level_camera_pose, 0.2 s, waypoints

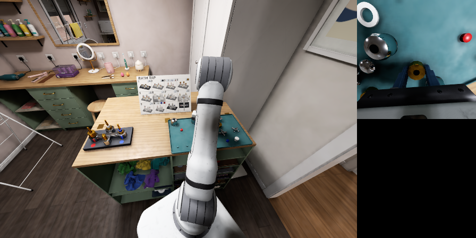R 147 635 609, 0 100 -1, -94 0 34, 39. Base. Head -31 43. Camera 657, 0 68 74, 100 0 0
R537659402500600499406500534039 B500500500 E500500

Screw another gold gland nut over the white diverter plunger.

R535654402500600499406500533030 E501500
